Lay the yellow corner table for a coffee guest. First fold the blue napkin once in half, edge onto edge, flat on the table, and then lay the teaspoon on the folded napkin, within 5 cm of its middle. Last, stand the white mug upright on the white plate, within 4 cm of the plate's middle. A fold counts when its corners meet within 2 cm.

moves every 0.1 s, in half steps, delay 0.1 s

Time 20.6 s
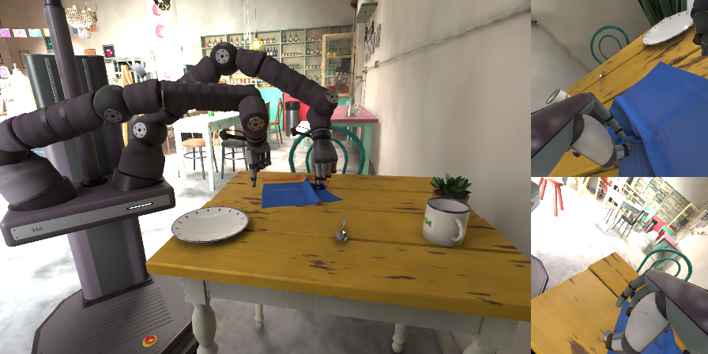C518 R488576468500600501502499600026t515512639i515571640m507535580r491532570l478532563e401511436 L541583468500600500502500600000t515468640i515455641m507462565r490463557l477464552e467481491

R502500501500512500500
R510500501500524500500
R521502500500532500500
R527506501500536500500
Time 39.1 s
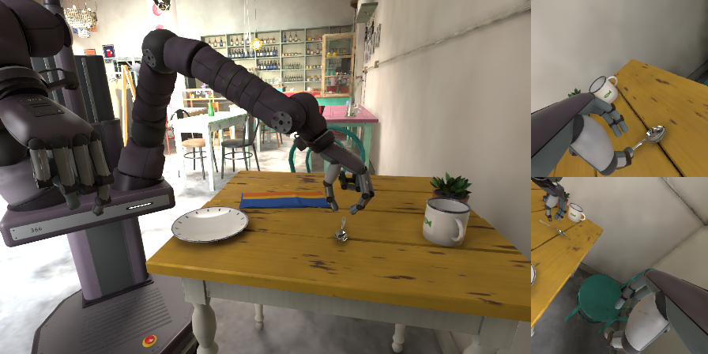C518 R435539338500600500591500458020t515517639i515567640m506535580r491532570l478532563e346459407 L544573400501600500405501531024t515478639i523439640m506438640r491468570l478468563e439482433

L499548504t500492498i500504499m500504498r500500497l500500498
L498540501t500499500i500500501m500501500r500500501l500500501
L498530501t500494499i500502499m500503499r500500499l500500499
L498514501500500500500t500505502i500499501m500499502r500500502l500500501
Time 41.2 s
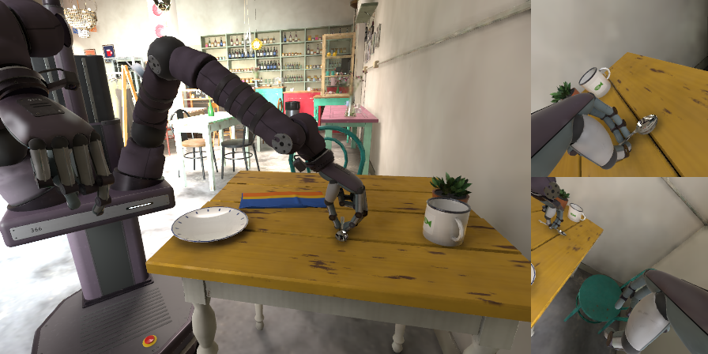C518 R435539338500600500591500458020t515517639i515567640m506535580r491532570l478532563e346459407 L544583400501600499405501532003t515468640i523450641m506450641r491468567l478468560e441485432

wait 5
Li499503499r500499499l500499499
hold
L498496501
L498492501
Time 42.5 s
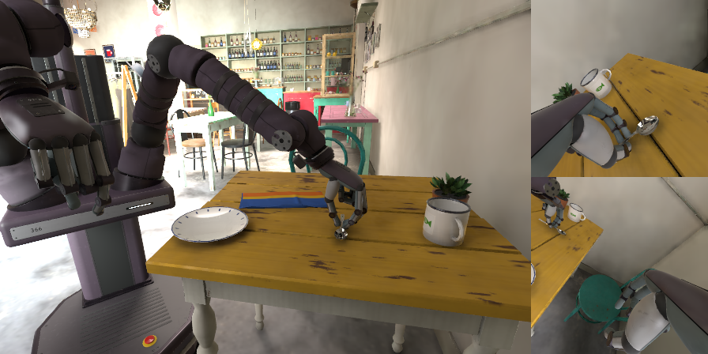C518 R435539338500600500591500458020t515517639i515567640m506535580r491532570l478532563e346459407 L544580400501600499405502532002t515469640i524451641m506451641r491466563l478466557e440483433

L499460502
L499466502
L498474499
hold
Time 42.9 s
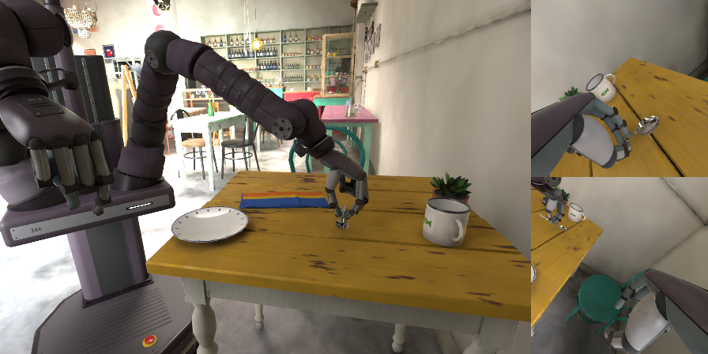C518 R435539338500600500591500458020t515517639i515567640m506535580r491532570l478532563e346459407 L544575400501600499405502532002t515469640i524451641m506451641r491466563l478466557e439481434

L498492501
hold
Lt501494498m500503499
hold
L497496503
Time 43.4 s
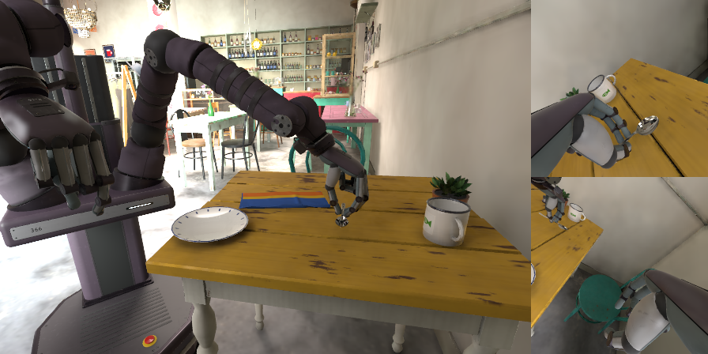C518 R435539338500600500591500458020t515517639i515567640m506535580r491532570l478532563e346459407 L544574400501600499405502532002t515469640i524451641m506451641r491466563l478466557e439481434

L490494512500506500500
L483488524500514500500
L472484540500522500500
L467480551500526500500
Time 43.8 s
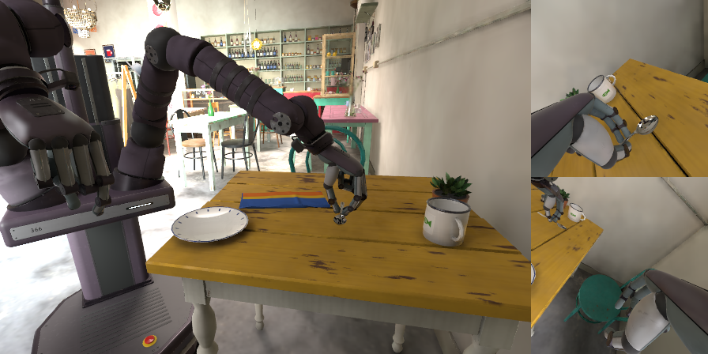C518 R435539338500600500591500458020t515517639i515567640m506535580r491532570l478532563e346459407 L543573402501600500406501535002t516468640i524451641m507451642r491466563l478466557e439478437

L461482558500532500500
L461486558500538500500
L462492556499540502500
L466494553499540502500
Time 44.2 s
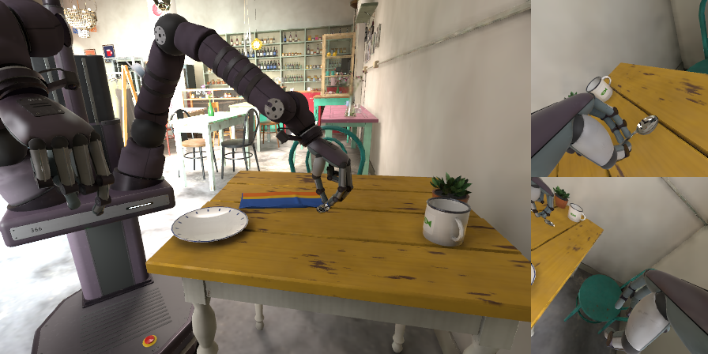C518 R435539338500600500591500458020t515517639i515567640m506535580r491532570l478532563e346459407 L536571413501600499417501555002t516468640i524451641m507451642r491466563l478466557e442466459

L468496549499540502500
L468496549500542500500
L468496549500542500500
L466496549500542500500
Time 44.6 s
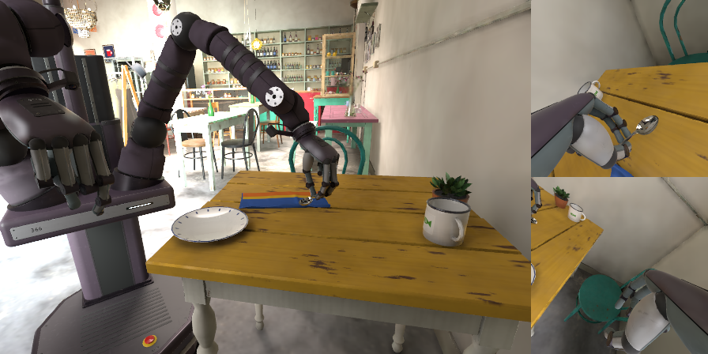C518 R435539338500600500591500458020t515517639i515567640m506535580r491532570l478532563e346459407 L530571422501600499434501575002t516468640i524451641m507451642r491466563l478466557e446464478

L466496549499542502500
L466496549499542502500
L468496547499540502500
L468498547500540500500
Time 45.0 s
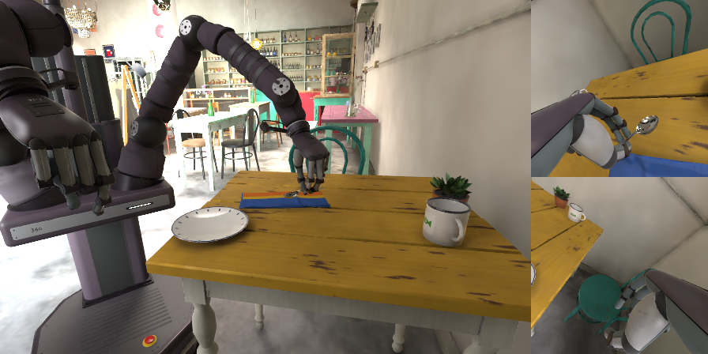C518 R435539338500600500591500458020t515517639i515567640m506535580r491532570l478532563e346459407 L525570430500600499452501588002t516468640i524451641m507451642r491466563l478466557e447463486

L468498547500540500500
L468498547500542500500
L469502545499540502500
L472510542499536502500
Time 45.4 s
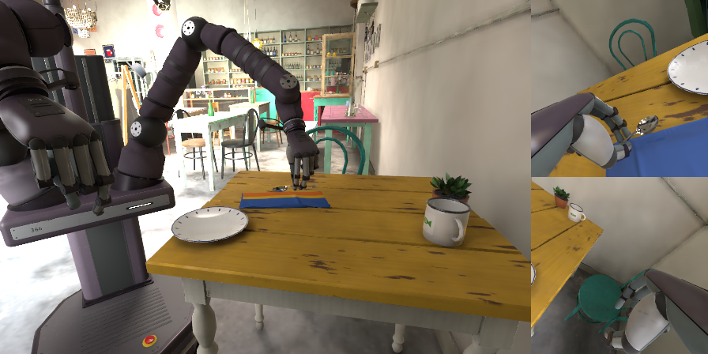C518 R435539338500600500591500458020t515517639i515567640m506535580r491532570l478532563e346459407 L519570438501600499476501597002t516468640i524451641m507451642r491466563l478466557e447463492

L475528539499528502500
L476542535499522502500
L479548530502516501500
L483544524502510501500
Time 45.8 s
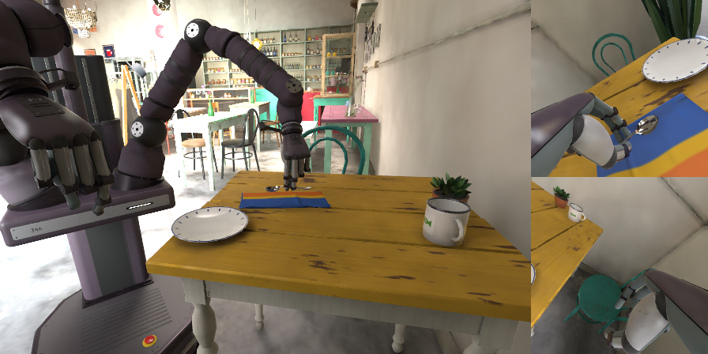C518 R435539338500600500591500458020t515517639i515567640m506535580r491532570l478532563e347459407 L515575445500600499496501600002t516468640i524451641m507451642r491466563l478466557e449465494

L487534517502508501500
L490524512e511510491
L494512507
hold
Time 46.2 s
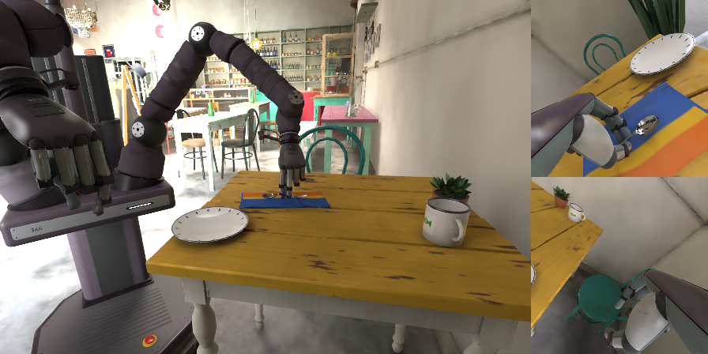C518 R435539338500600500591500458020t515517639i515567640m506535580r491532570l478532563e346459407 L512582449500600500501500600002t516468640i524451641m507451642r491466563l478466557e452467493

hold
L498498499
hold
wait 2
L498496501t501497499i499501499m500502499
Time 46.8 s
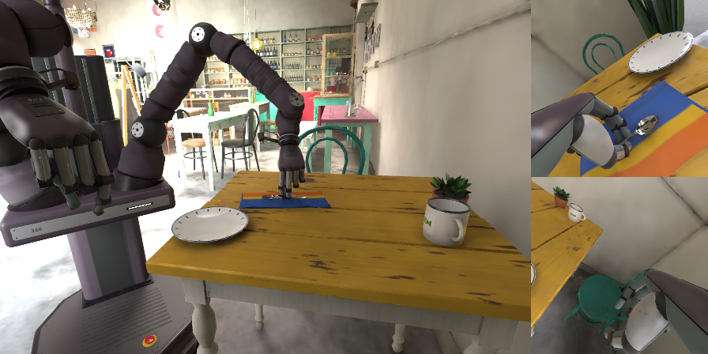C518 R435539338500600500591500458020t515517639i515567640m506535580r491532570l478532563e346459407 L512583449499600500501500600002t516468640i524451641m507451642r491466563l478466557e452467493

Lt500499500i500501500m500501500
L498494501t500502500i500498500m500498500
L498492501t500504500i500496500m500495500
L498490499t500510499i500488499m500487499r500501502l500501501
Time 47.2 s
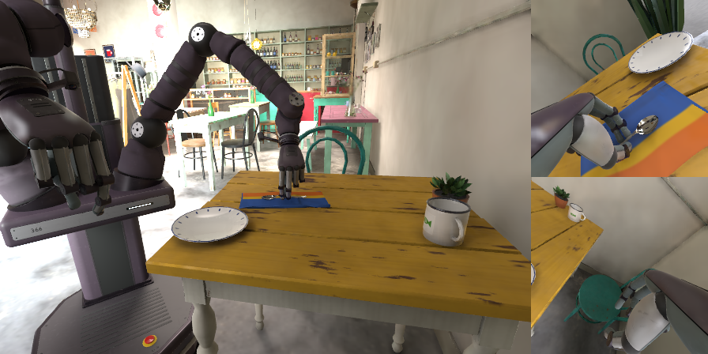C518 R435539338500600500591500458020t515517639i515567640m506535580r491532570l478532563e346460407 L512582449499600500501500600005t516470640i524449641m507450642r491466563l478466557e452467493

L498486499t499521499i500482499m500477499r500501504l500501503
L498476499t499528500i500470500m500472499r500502505l500502504
L498464501t500531501i500465500m499472500r500501504l500501504
L498448501t500533499i499465500m499471501
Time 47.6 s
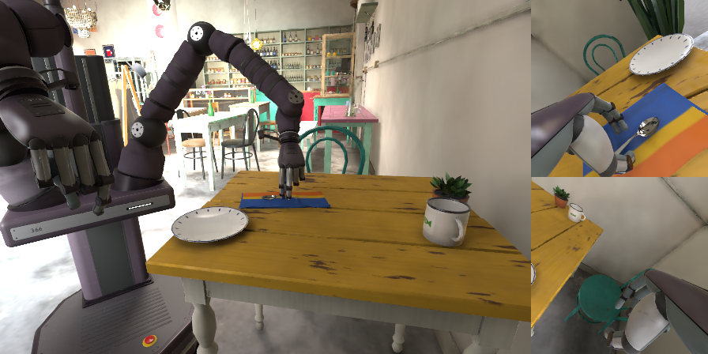C518 R435539338500600500591500458020t515517639i515567640m506535580r491532570l478532563e346460407 L512580449499600500501500600045t515489640i524430641m507428641r491467567l478468560e451466493

L498436501t500522499m500476500
L498432499i500489499r500500501
L498438499
L498458501
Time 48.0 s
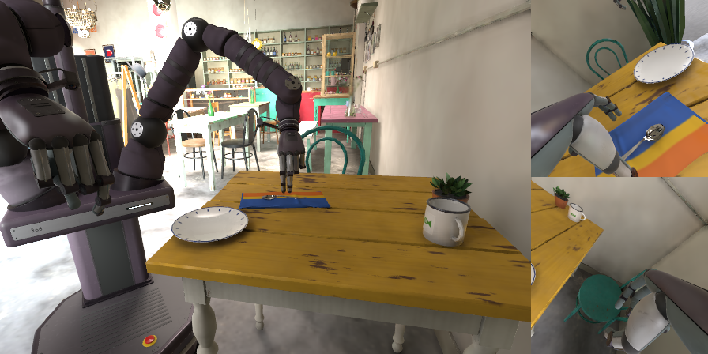C518 R435539338500600500591500458020t515517639i515567640m506535580r491532570l478532563e346460407 L512569449500600500501500600110t515521639i524395640m507396641r491468570l478468562e444462496

hold
hold
hold
L508486492499496496500
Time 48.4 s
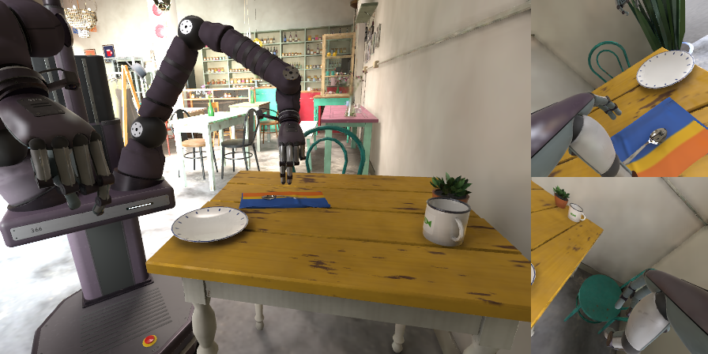C518 R435539338500600500591500458020t515517639i515567640m506535580r491532570l478532563e346460407 L512565449499600500501500600111t515521638i524395640m507395641r491468570l478468562e443461496

L522470481498492493500
L538454469497486489500
L549446460498482485500
L565448447499478483500
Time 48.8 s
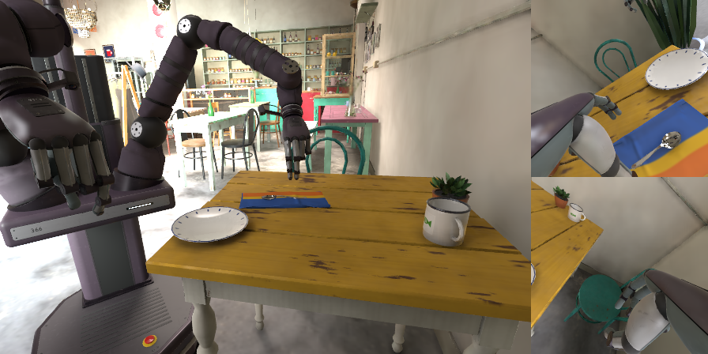C518 R435539338500600500591500458020t515517639i515567640m506535580r491532570l478532563e346460407 L519559445505600499494501600111t515521638i524395640m507395641r491468570l478468562e442461496

L578456437499476481500
L588470431498474479500
L593480428498472477500
L593486426498472477500
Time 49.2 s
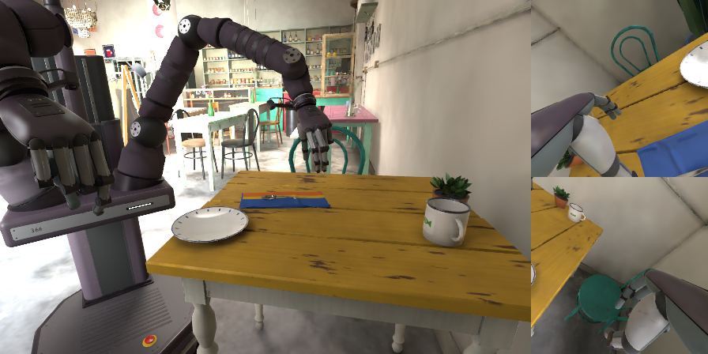C518 R435539338500600500591500458020t515517639i515567640m506535580r491532570l478532563e346460407 L533553434516599500481503598111t515521638i524395640m507395641r491468570l478468562e444462492

L593488426498472479500
L594488424498472479500
L595488427498472477500
L594488424498474477500
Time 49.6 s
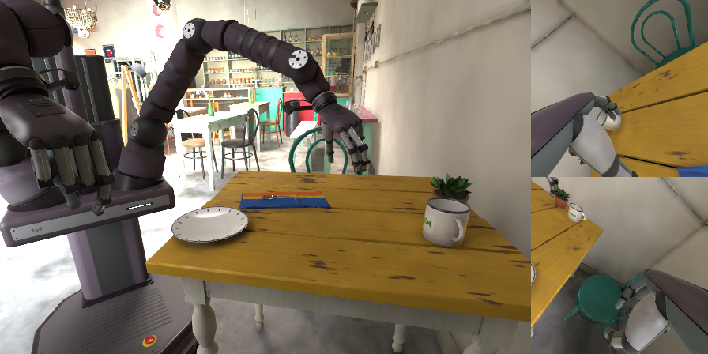C518 R435539338500600500591500458020t515517639i515567640m506535580r491532570l478532563e346459407 L553551419529596503462508592111t515521638i524395640m507395641r491468570l478468562e452468478

L596488425498474477500
L596488425496474476500
L596488425498472477500
L593488428498472477500
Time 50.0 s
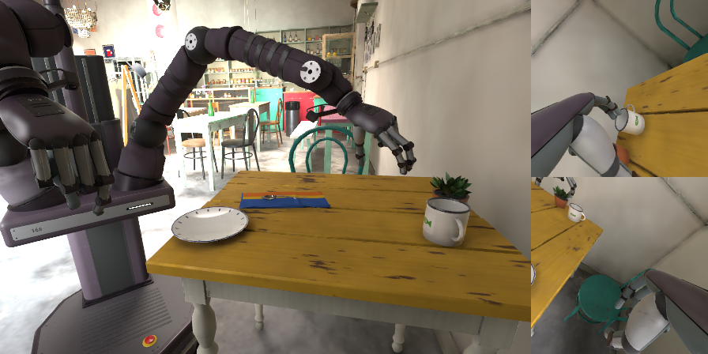C518 R435539338500600500591500458020t515517639i515567640m506535580r491532570l478532563e346459407 L572549406540591508449515585111t515521638i524395640m507395641r491468570l478468562e457478460

L589488427498474477500
L583490434498478479500
L572496441499480481500
L560508455500482484500
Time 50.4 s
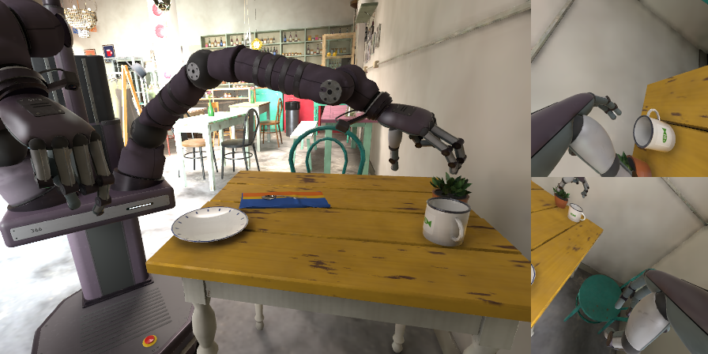C518 R435539338500600500591500458020t515517639i515567640m506535580r491532570l478532563e346459407 L586547395548587513440522577111t515521638i524395640m507395641r491468570l478468562e460491446

L546520461500484485500
L535524470499488487500
L522522479498492491500
L511512491500496494500
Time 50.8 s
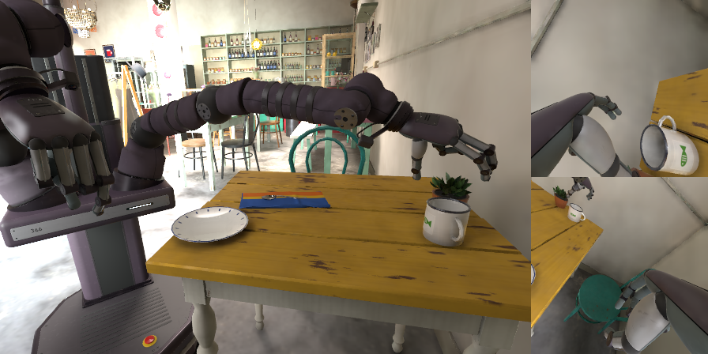C518 R435539338500600500591500458020t515517639i515567640m506535580r491532570l478532563e346459408 L596551388553583518435527571111t515521638i524395640m507395641r491468570l478468562e467518437

L502504499
hold
hold
hold
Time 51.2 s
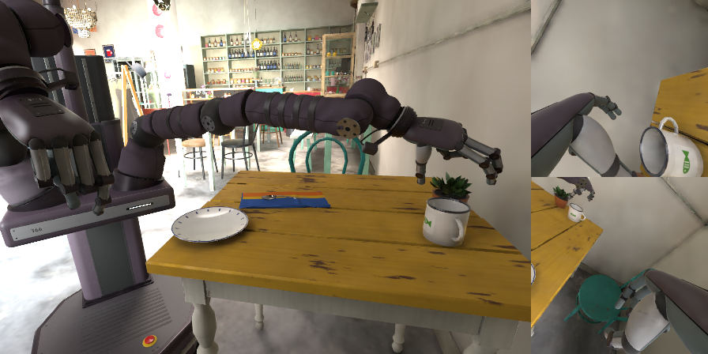C518 R435539338500600500591500458020t515517639i515567640m506535580r491532570l478532563e346459408 L597552388554582518435528570111t515521638i524395640m507395641r491468570l478468562e468521437

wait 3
L493496502
hold
hold
L495498503
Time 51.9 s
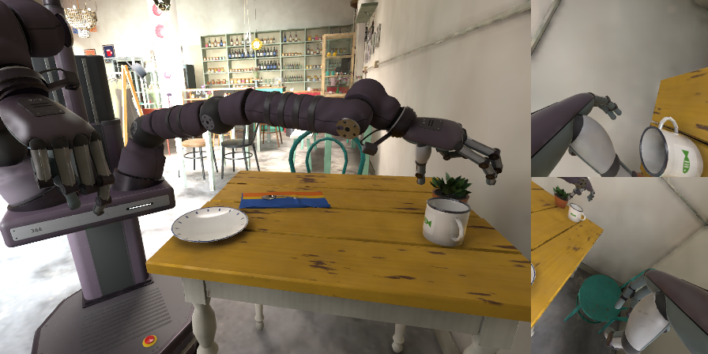C518 R435539338500600500591500458020t515517639i515567640m506535580r491532570l478532563e346459407 L596552388554582518435528570111t515521638i524395640m507395641r491468570l478468562e467519437

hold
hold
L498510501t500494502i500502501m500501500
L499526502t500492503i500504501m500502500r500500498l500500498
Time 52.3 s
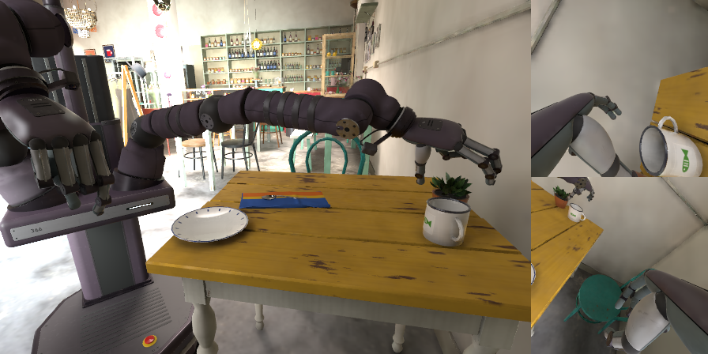C518 R435539338500600500591500458020t515517639i515567640m506535580r491532570l478532563e346459407 L596552388554582518435528570111t515521638i524395640m507395641r491468570l478468562e467519437

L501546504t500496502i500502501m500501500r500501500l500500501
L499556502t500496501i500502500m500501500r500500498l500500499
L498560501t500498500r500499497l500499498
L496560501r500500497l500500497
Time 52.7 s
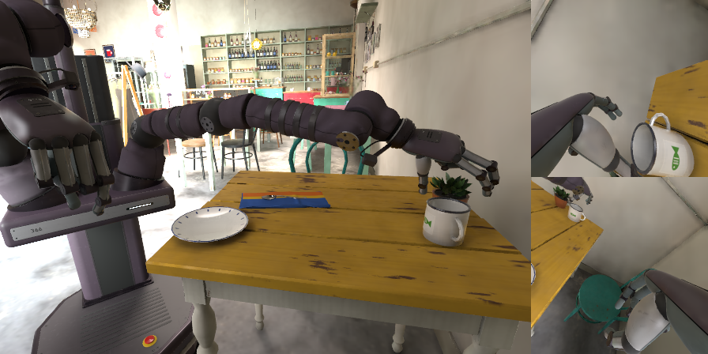C518 R435539338500600500591500458020t515517639i515567640m506535580r491532570l478532563e346459407 L597559388554582518434528570103t515515641i524398641m507396641r491468569l478468562e467521436

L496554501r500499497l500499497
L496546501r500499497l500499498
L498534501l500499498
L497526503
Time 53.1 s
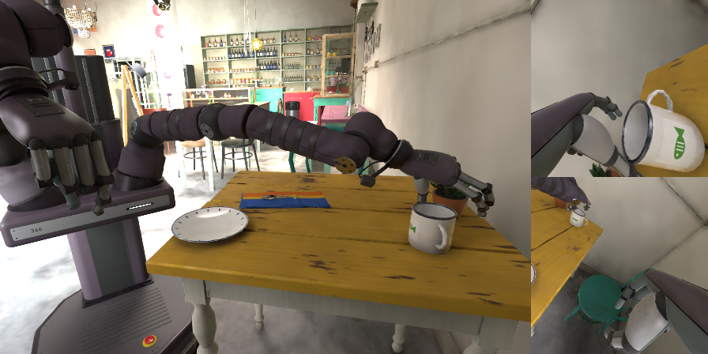C518 R435539338500600500591500458020t515517639i515567640m506535580r491532570l478532563e346459407 L597570388554582518434528570100t515512641i524399641m507396641r491467564l478467558e467525435

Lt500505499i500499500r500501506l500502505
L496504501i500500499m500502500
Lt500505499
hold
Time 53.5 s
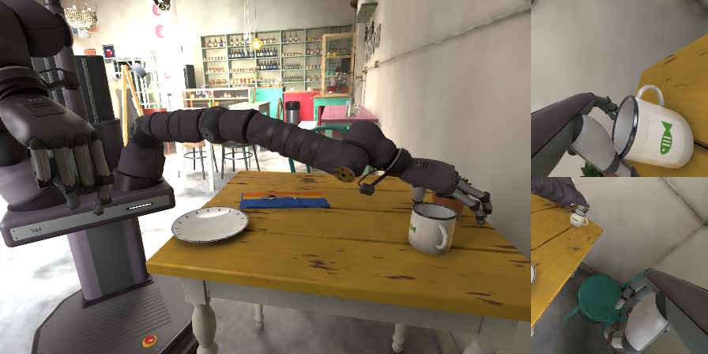C518 R435539338500600500591500458020t515517639i515567640m506535580r491532570l478532563e346459407 L597573388554582518435528570104t515517640i524398641m507397641r491467568l478469561e467526434

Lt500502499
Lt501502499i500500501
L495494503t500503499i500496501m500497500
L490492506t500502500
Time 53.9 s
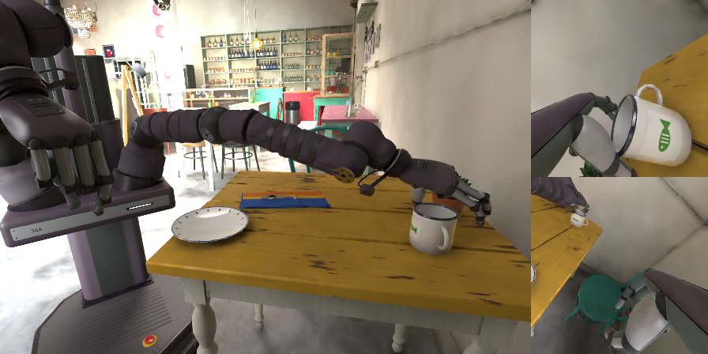C518 R435539338500600500591500458020t515517639i515567640m506535580r491532570l478532563e346459407 L597574388554582518435528570106t515520639i524398641m507398641r491467570l478469563e467526434

L486488506501498502500
L479486502
L474486495503496505500
L469488485503496505500
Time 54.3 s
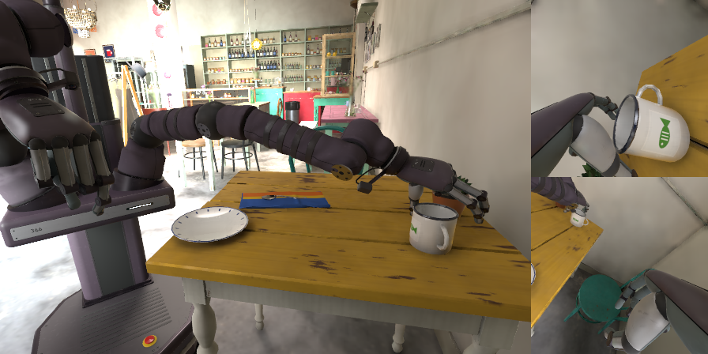C518 R435539338500600500591500458020t515517639i515567640m506535580r491532570l478532563e346459407 L595572389553582519434527570111t515521639i524395641m507395641r491467570l478469563e465522433

L469492479505496505500
L468498474505496505500
L468502472505496505500
L472504475505496504500
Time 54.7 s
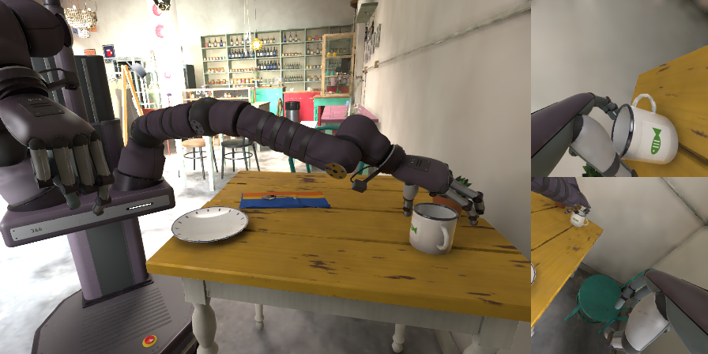C518 R435539338500600500591500458020t515517639i515567640m506535580r491532570l478532563e346459407 L589572385550584522431523569111t515521639i524395641m507395641r491467570l478469563e461521429

L478506481503496503500
L483506487503498503500
L490502491
L493498496
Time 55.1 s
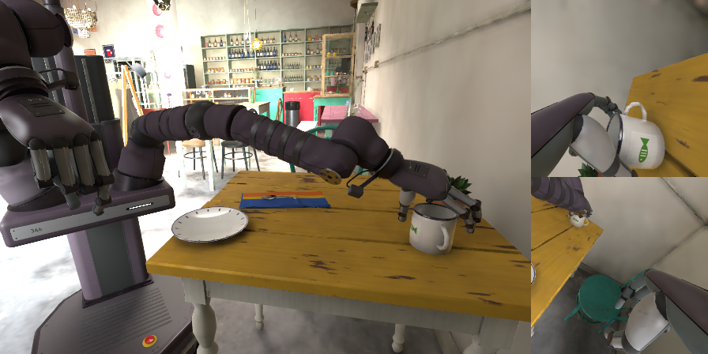C518 R435539338500600500591500458020t515517639i515567640m506535580r491532570l478532563e346459408 L586573382548584525429520568111t515521639i524395641m507395641r491467570l478469563e460522428

hold
hold
hold
Lt500495501i500503500m500504500
Lt500486501i500511500m500512500
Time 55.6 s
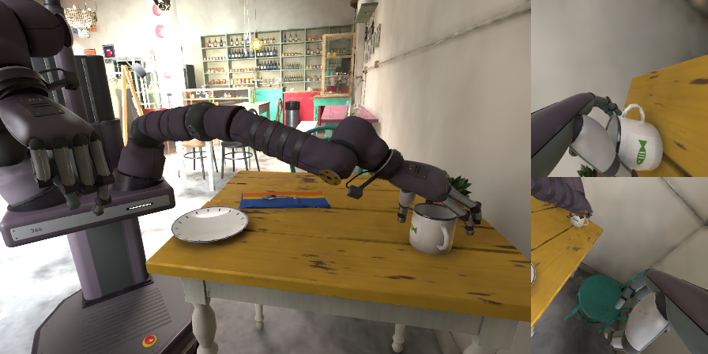C518 R435539338500600500591500458020t515517639i515567640m506535580r491532570l478532563e346459407 L586573381547584525429519568109t515520639i524395641m507396641r491467570l478469563e460523428

Lt500486501
Lt500489500i500511500m500512500
Lt500490500i500511500m500512500
Lt500490500i500511500m500512500
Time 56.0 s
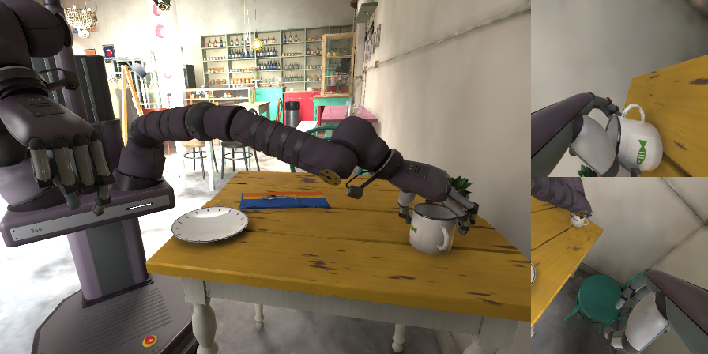C518 R435539338500600500591500458020t515517639i515567640m506535580r491532570l478532563e346459407 L586573381547584525429519568078t515504640i524410641m507412641r491467570l478469563e460523428

Lt500502500i500510500m500505500
Lt500495500i500499499m500503499l500500499
Lt500485500i499501499m500506498r500500496l500499497
Lt501475500i499503499m500508498
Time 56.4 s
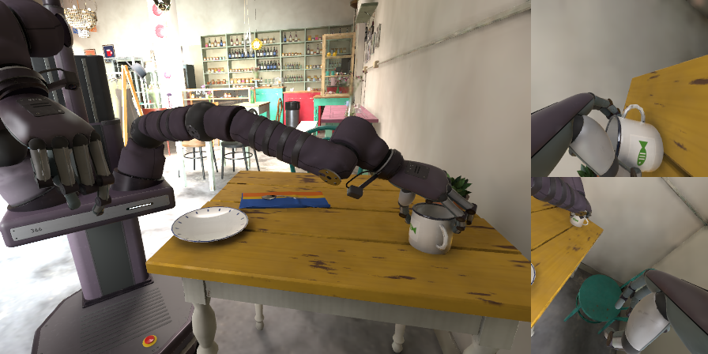C518 R435539338500600500591500458020t515517639i515567640m506535580r491532570l478532563e346459407 L586573381547584525429519568074t515503640i524414640m507413641r491467569l478468561e460523428

Lt501479500i499506500l500499497
Lt500479499i499510499m499514497r500499496l500499497
Lt500480499l500499497
L498492501r500499497l500499497
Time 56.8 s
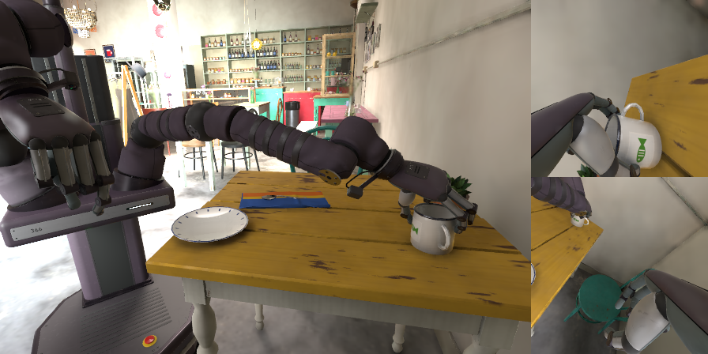C518 R435539338500600500591500458020t515517639i515567640m506535580r491532570l478532563e346459408 L586573381547584525429519568072t515500640i523414640m506413640r491467564l478467558e460523428

L498484501r500499497l500499497
L498468501
L496456501m500513498r500499497l500499497
L496446501
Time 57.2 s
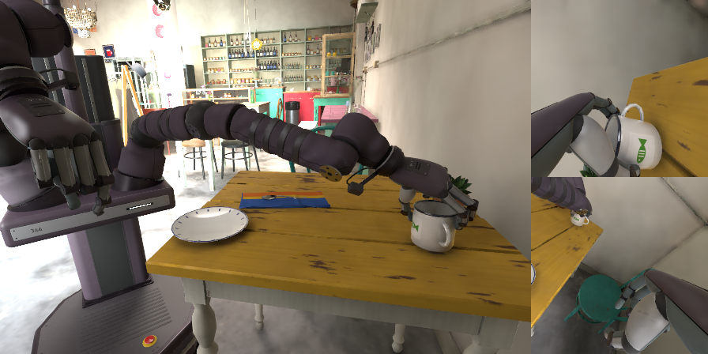C518 R435539338500600500591500458020t515517639i515567640m506535580r491532570l478532563e346459408 L586569381547584525429519568072t515501640i523415640m506413640r491465560l478466554e460521428

L496444501r500499497
L496458501r500499498l499499499
hold
hold
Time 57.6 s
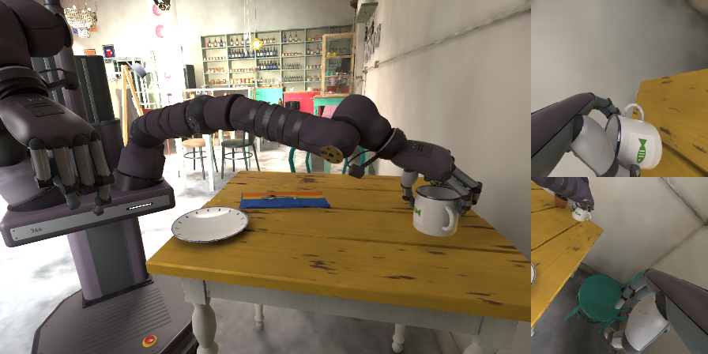C518 R435539338500600500591500458020t515517639i515567640m506535580r491532570l478532563e346459408 L586562381547584525429519568072t515501640i523415640m506414640r491464558l477465552e461518429

hold
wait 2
Le501498502
Lt499479499i500508500e504488507
Le507482512
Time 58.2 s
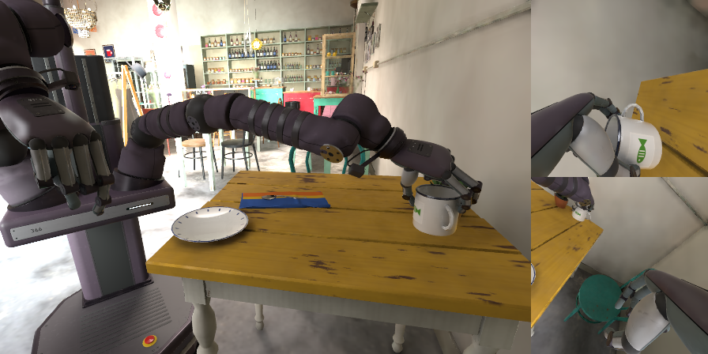C518 R435539338500600500591500458020t515517639i515567640m506535580r491532570l478532563e346459408 L586562381547584526429519568072t515501640i523415640m506414640r491464558l477464552e461518429

R498498501 Le508480515
L498496501e510482517
Le512484518
Le511486520
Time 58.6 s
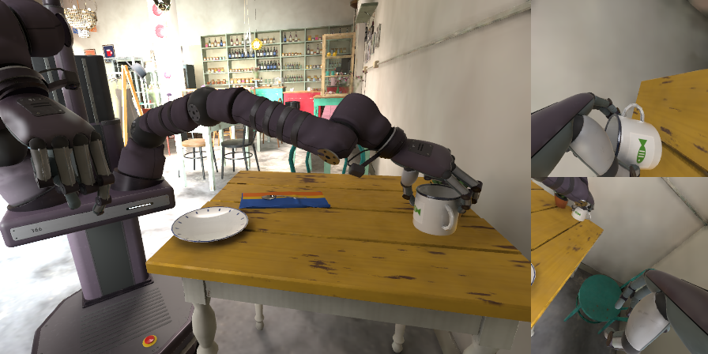C518 R435539338500600500591500458020t515517639i515567640m506535580r491532570l478532563e346459408 L586562381547584526429519568072t515501640i524415641m506413640r491464558l477464552e462514432

L487494501498498499500
L472490505498496499500e481454501
L450484507500494500500
L428482513500490500500
